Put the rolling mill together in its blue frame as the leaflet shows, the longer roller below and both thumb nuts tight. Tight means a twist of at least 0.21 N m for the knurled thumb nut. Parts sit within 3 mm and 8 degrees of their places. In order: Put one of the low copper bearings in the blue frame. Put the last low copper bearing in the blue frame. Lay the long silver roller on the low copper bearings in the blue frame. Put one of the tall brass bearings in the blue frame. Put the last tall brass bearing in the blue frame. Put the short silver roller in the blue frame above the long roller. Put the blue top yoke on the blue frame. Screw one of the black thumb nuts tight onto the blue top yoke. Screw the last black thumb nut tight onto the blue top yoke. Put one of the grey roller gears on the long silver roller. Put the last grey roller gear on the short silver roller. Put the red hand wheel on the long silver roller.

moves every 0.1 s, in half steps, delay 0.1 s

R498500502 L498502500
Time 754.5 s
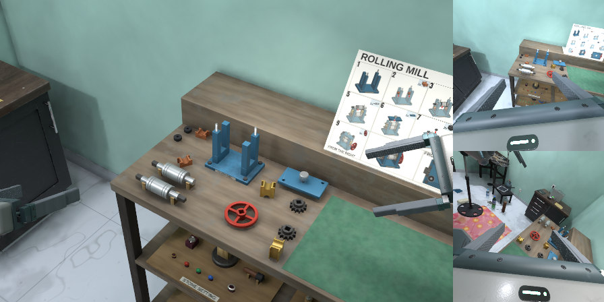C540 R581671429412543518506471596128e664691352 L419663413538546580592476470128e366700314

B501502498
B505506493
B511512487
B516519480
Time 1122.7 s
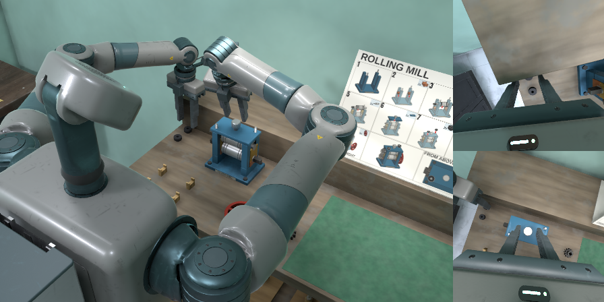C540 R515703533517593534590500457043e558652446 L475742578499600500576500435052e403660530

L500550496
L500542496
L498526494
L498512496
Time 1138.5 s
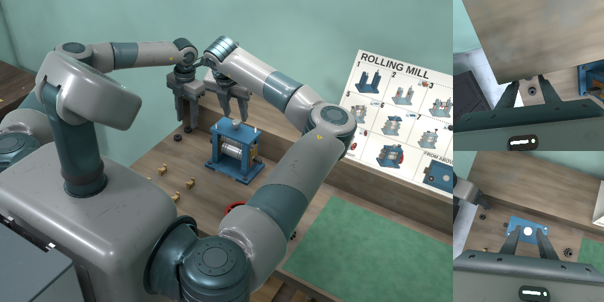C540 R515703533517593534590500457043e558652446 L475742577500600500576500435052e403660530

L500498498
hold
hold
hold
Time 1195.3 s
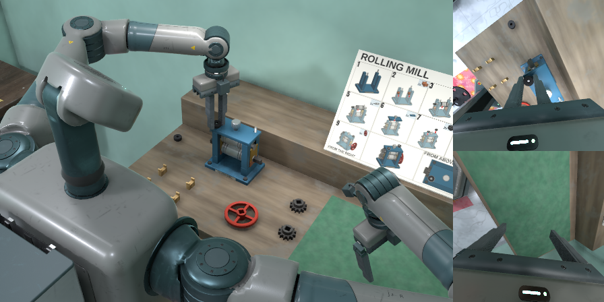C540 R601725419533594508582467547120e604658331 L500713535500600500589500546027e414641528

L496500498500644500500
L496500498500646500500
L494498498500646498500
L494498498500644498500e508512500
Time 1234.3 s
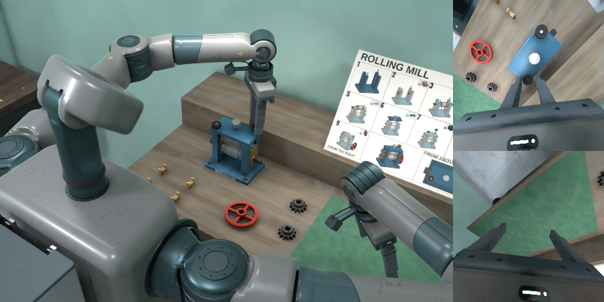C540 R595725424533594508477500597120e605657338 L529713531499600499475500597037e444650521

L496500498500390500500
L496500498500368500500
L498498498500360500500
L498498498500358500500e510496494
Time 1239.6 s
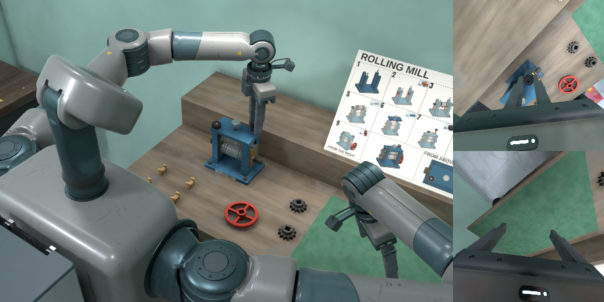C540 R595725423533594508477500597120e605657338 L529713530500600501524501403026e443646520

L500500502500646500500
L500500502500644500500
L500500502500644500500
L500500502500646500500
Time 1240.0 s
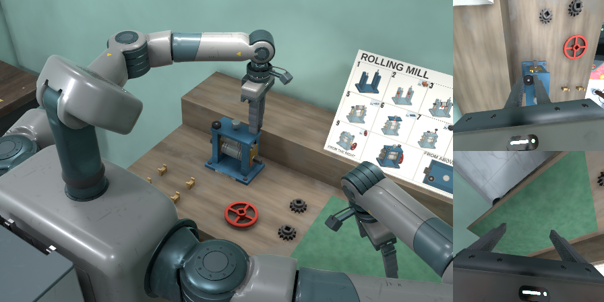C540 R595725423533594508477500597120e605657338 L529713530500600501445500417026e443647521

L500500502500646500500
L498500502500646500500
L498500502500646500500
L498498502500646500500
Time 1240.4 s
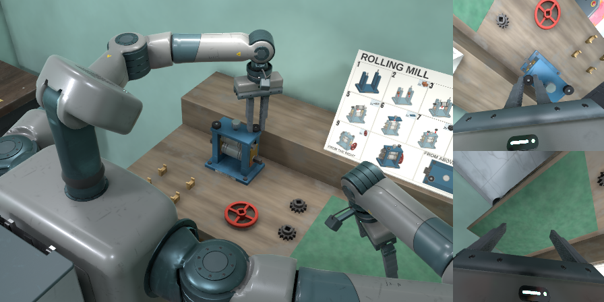C540 R595725423533594508477500597120e605657339 L529713530500600500401500484026e443649521

L498498502500646500500
L498498502500646500500
L498498502500646500500
L498498502500638498500
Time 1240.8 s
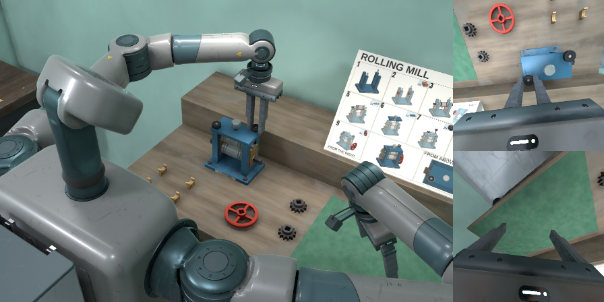C540 R595725423533594508477500597120e605657338 L529713530500600499415500553026e443650521

L498498502500600498500
hold
hold
hold
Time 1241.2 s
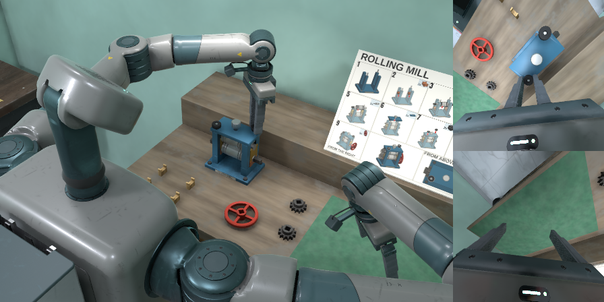C540 R595725423533594508477500597120e605657338 L529713530500600499472500596026e444650521

hold
hold
L498498502500502498514
L498498502500502500511
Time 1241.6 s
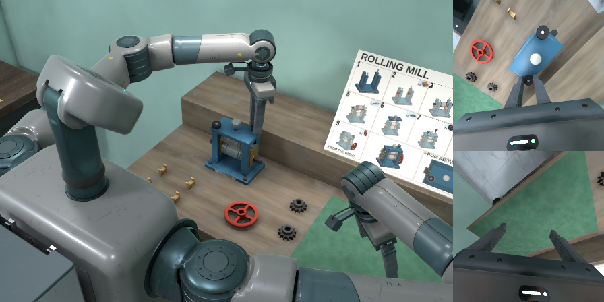C540 R595725423533594508477500597120e605657338 L529713530500600499474500597026e444650521

hold
L496500498500500500500
L496500498500474498500
L496500498500430498500
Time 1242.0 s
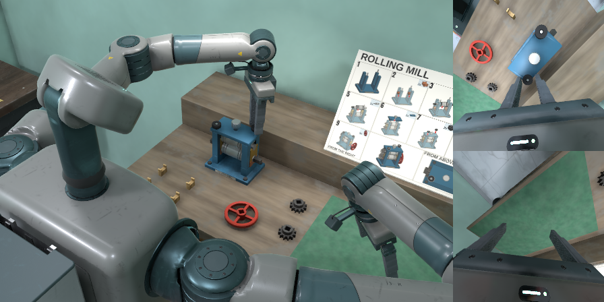C540 R595725424533594508477500597120e605657338 L529713531499600499475500597037e444650521

L496500498500390500500e512496495
L498498498500368500500
L498498498500360500500
L498498498500358500500
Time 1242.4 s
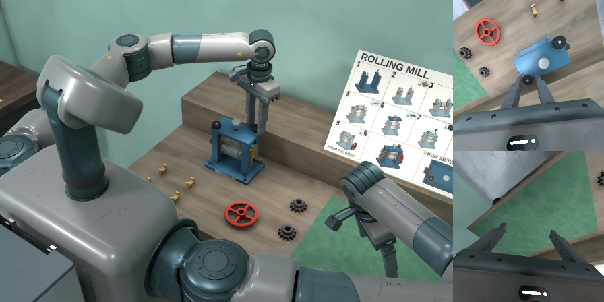C540 R595725424533594508477500597120e605657338 L529713531500600499431500573037e443649521

L496500500500356500500
L496500500500356500500
L496500500500356500500
L496500498500356498500
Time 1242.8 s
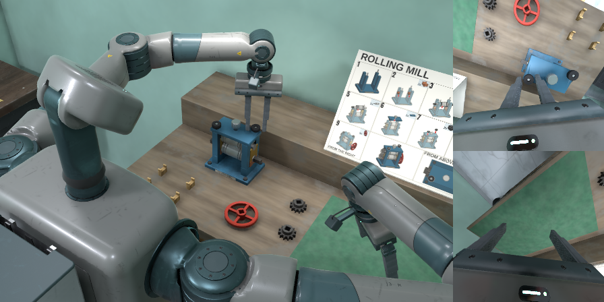C540 R595725423533594508477500597120e605657338 L529713531500600500400500499037e443648521

L496500498500356498500
L496500498500356500500
L496498500500356500500
L498498500500356500500
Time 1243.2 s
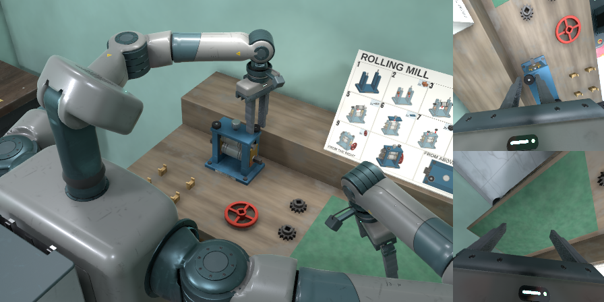C540 R595725423533594508477500597120e605657338 L529713531501600500425501434037e443647521

L498500500500356500500
L496500498500356500500
L496500498500356500500
L496498498502356500500e512490493
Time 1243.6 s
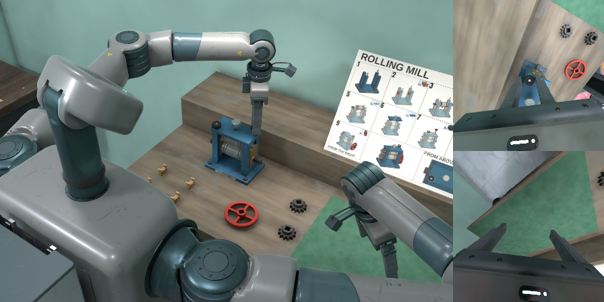C540 R595725423533594508477500597120e605657338 L529713531500600500509500400037e443647520

L496498500502356500500
L496498500502356500500
L496500498500356500500
L496500498500356500500
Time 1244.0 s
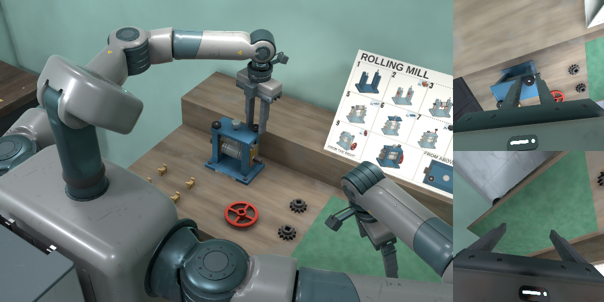C540 R595725423533594508477500597120e605657338 L529713531499600500579501439037e443644520

L496498498500356498500
L496498498500356500500
L496498498500356500500
L498500498500356500500
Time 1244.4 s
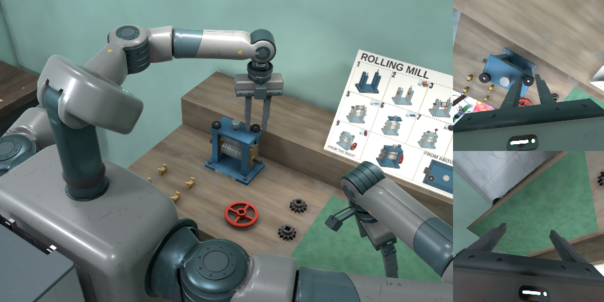C540 R595725423533594508477500597120e605657338 L529713531500600500599500516037e443643520

L498500500500356500500
L498500500500356500500
L498500498500380500500
L496500498500424500500
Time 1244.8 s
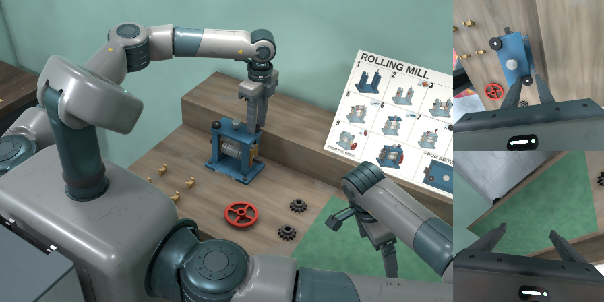C540 R595725423533594508477500597120e605657338 L529713531500600499555501584037e444641520

L496498498
hold
hold
hold
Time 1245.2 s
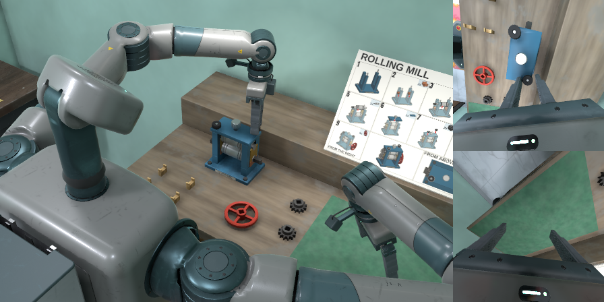C540 R595725423533594508477500597120e605657338 L529713531500600499525501597037e444640519

L496500500500500500463
hold
hold
L498500504
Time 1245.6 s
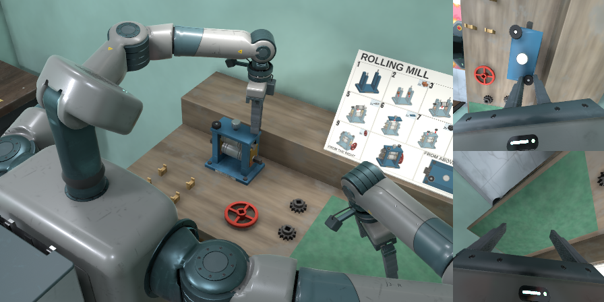C540 R595725423533594508477500597120e605657338 L529713530499600499525501597026e444641519

L498500502502508500500
L498500502502546500500
L498500502500590500500
L498500502500624498500
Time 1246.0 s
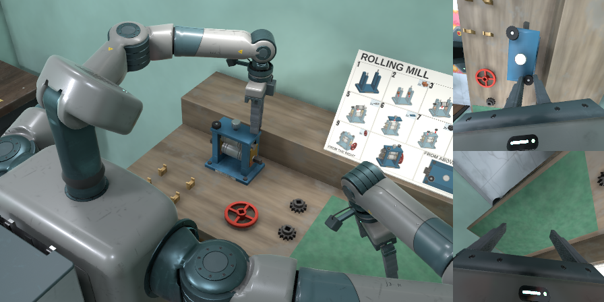C540 R595725423533594508477500597120e605657338 L529713530499600499531501595026e444641519

L498500502500638498500
L498500502500644498500
L498500504500646498500
L498500504500646498500
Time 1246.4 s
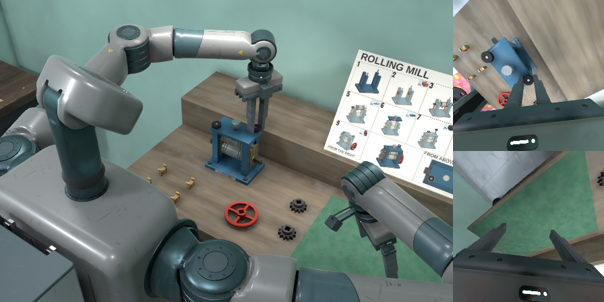C540 R595725423533594508477500597120e605657338 L529713530499600500586501550026e444643520

L498500504500646498500
L498500504500644498500
L498500504500644498500
L498500504500644498500
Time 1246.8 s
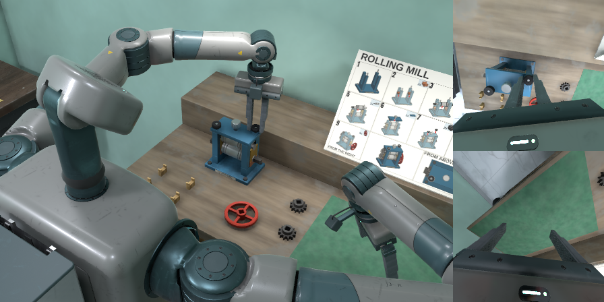C540 R595725423533594508477500597120e605657338 L529713530499600500592501461026e444645520

L498500504500646498500
L498500504500646498500e506510498
L498498504500646498500
L498498502500646498500
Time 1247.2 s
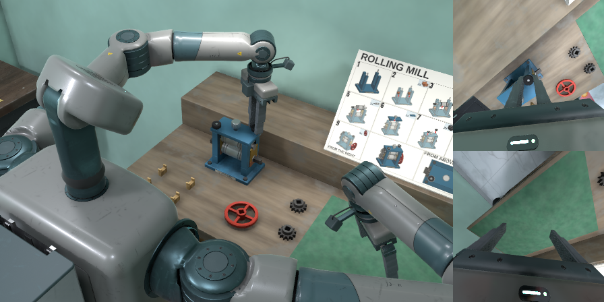C540 R595725423533594508477500597120e605657338 L529713530499600500534501406026e443646520

L498498502500646498500
L498498502500646498500
L498498502500646498500
L498498502500644498500
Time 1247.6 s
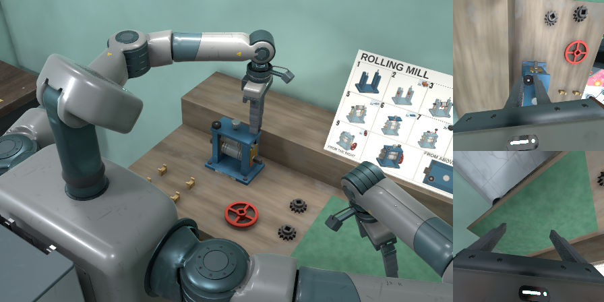C540 R595725423533594508477500597120e605657338 L529713530500600501454500411026e443647521

L498498502500644498500
L498498502500646500500
L498498502500646500500
L498498502500646500500
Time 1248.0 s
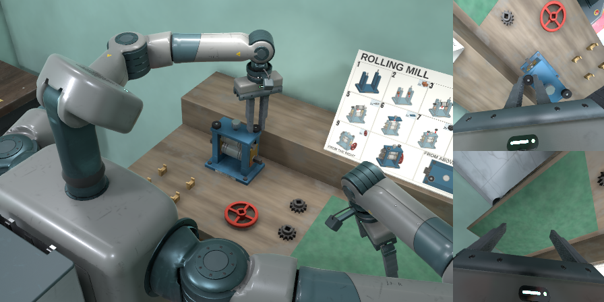C540 R595725423533594508477500597120e605657338 L529713530500600500403500474026e443648521

L498498502500646500500
L496498502500646500500
L496498502500646500500
L496498502500644500500
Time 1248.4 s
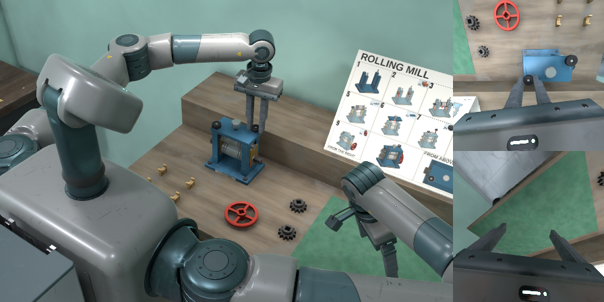C540 R595725423533594508477500597120e605657338 L529713530500600499415500553026e443649521

L498498502500638500500
L498498502500600498500
hold
hold
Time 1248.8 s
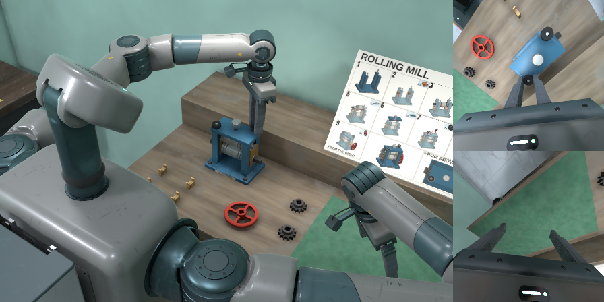C540 R595725423533594508477500597120e605656338 L529713530500600499465501594026e444650521

hold
hold
hold
L496498502500502500514
L496498502500502500511
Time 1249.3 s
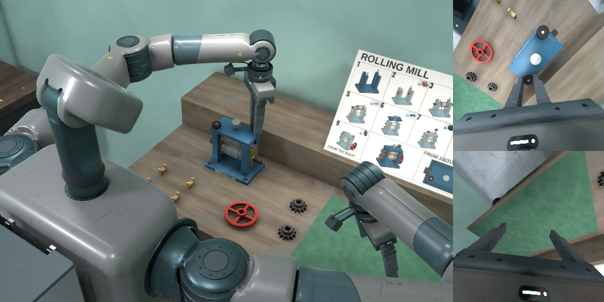C540 R595725423533594508477500597120e605657338 L529713530500600499474501596026e444650521

hold
L498498498500500498500
L498498496500476498500
L498498498500432500500
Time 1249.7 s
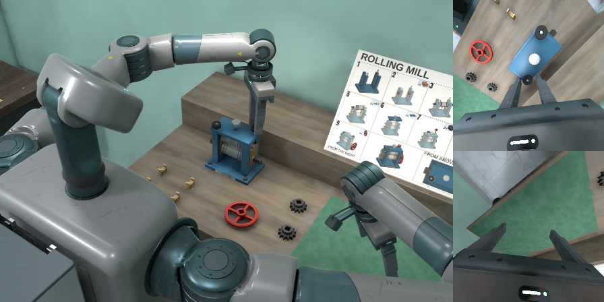C540 R595725424533594508477500597120e605656339 L529713531500600499474501597040e444650521

L498500498500390500500
L498500498500366500500
L496500498500360500500e510496494
Re501500514 L496500498500358500500
